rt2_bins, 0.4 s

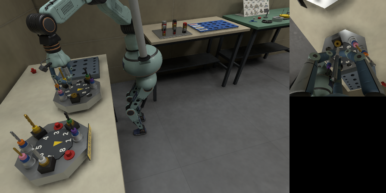R 298 553 1051, 0 0 -100, 71 -71 0, 12, tips 0 -14 147, 10 7 145, -14 8 146. Base. Camera -39 1194 1437, -3 -77 -63, -100 8 -5

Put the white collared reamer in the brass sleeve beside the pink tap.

0 128 129 108 128 128 128 255 128 126 129 131 129 130 126 129 130 128 128 128
